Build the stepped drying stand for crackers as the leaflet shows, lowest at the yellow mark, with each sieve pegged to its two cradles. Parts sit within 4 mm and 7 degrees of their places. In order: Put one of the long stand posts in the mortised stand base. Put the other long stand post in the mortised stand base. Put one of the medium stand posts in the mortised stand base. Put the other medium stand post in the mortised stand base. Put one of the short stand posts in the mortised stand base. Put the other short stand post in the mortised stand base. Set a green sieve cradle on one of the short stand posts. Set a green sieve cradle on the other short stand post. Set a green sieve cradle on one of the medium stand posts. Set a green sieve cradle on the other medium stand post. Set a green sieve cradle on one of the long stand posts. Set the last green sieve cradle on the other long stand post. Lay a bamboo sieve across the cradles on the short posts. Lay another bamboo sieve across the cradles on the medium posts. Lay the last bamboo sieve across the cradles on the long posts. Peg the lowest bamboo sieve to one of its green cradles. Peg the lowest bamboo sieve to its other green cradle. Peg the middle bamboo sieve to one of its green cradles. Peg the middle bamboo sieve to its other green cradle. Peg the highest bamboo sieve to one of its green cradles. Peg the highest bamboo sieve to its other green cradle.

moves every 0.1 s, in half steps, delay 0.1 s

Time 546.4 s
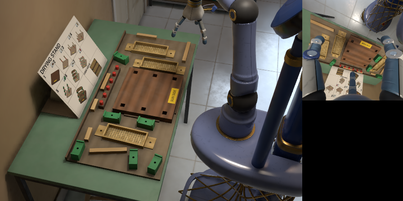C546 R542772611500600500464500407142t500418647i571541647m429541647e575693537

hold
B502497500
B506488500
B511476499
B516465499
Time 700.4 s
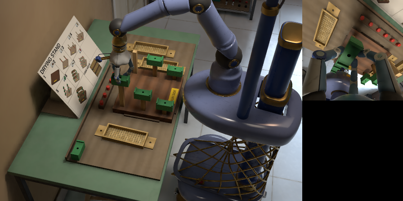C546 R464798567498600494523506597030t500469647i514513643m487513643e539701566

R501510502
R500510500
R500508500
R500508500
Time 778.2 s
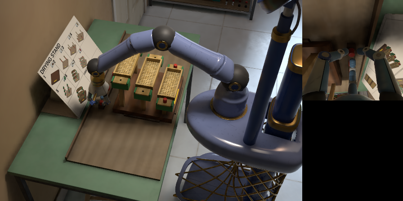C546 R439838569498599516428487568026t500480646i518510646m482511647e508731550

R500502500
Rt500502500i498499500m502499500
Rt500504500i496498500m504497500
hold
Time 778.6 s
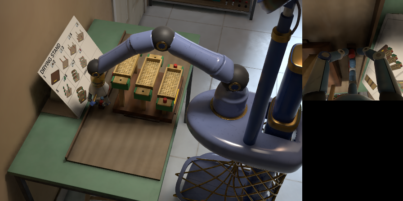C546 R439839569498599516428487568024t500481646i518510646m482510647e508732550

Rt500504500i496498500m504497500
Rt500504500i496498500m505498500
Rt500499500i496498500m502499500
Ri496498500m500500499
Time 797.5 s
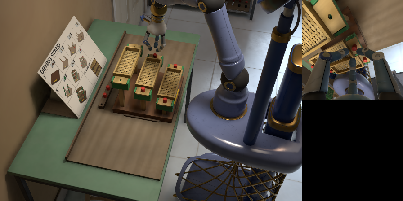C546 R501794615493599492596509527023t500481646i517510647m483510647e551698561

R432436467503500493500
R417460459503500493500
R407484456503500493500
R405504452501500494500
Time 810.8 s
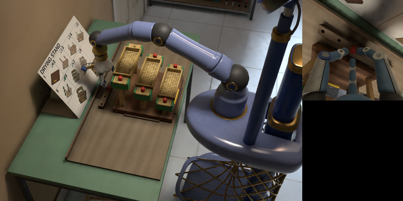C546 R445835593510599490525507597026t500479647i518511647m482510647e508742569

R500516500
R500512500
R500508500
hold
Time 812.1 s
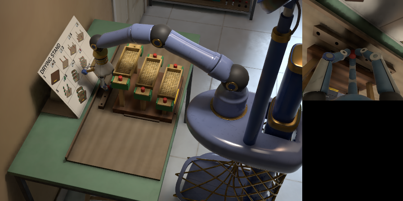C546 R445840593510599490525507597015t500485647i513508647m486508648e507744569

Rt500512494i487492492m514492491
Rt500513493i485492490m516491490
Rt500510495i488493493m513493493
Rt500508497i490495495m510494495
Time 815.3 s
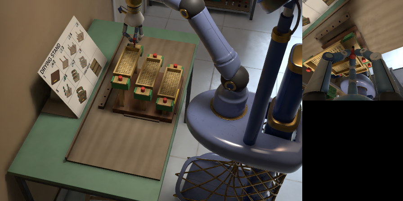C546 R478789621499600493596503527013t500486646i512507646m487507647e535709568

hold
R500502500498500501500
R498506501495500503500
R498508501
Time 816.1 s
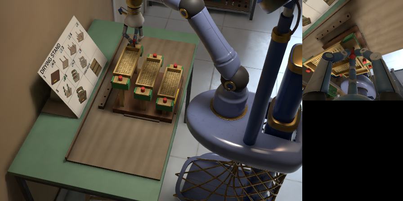C546 R478792621497600491596505527013t500486646i512507646m487507646e534710569

R500508500e503502508
R500508500
R501508502
R500510497
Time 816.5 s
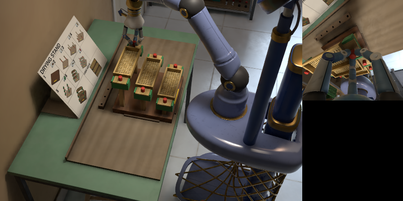C546 R478794622497600491596505527013t500486646i512507646m487507646e535710570

R499510498
R500510500
R500510500
R500506500
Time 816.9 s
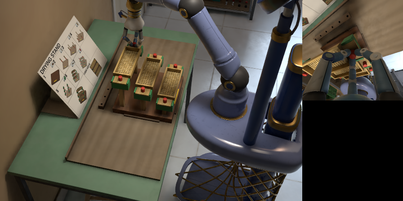C546 R478796621497600491596505527013t500486646i512507646m487507646e534710571

R500502500
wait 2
Rt500504498i495497497m506497497
R500500500t500500501i499500500m501500500
Rt500499500i501501500m499500500
R500500500t500498500i501501500m499501500
Rt500498499i502501500m498501500
Rt500498500i502501500m498501500
Rt500498500i502501500
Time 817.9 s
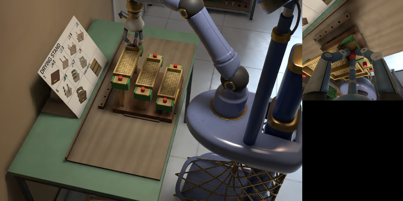C546 R478797621497600491596505527017t500484647i514508646m485508647e534711571

Rt500498500
R500496500i501501500
R500476500m500501500
R503452505i501501500
R514434520
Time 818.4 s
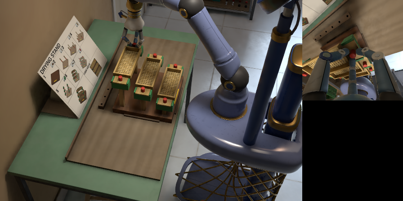C546 R478795621497600491596505527022t500481646i516509646m483509647e534710570

R527424538t500497500i503502500m498501500
R533422550t500491500i507504500m493504500
R537424555t500486500i512507500m488507500
R534432552t500483500i515508500m485509500
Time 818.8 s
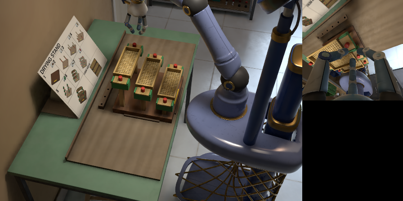C546 R482779629497600491596505527027t500478646i519511646m482511647e538709572

R531442544t500483500i516509500m484509500
R524456534t500483500i516509500m483509500
R517468527t500485500i514508500m485508500
R508484514
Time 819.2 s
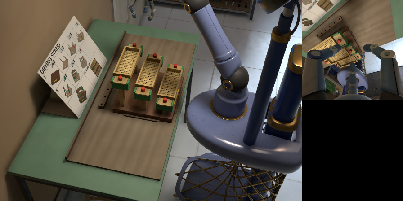C546 R489766638497600491596505527068t500457647i536521646m464521647e540711578

Ri505503500
hold
R500500500
hold
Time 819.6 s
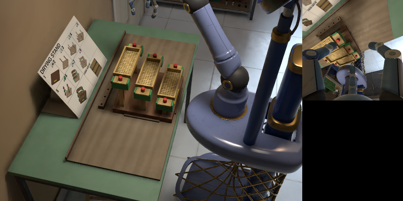C546 R490764640497600491596505527089t500447647i545526647m454526647e539712580

hold
hold
hold
hold
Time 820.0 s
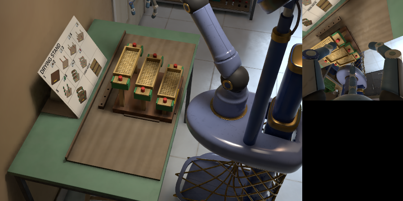C546 R490764640497600491596505527089t500447647i545526647m454526647e539712580

hold
hold
hold
hold
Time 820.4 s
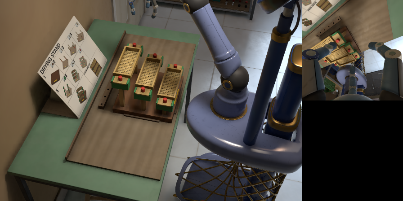C546 R490764640497600491596505527089t500447647i545526647m454526647e539712580

done
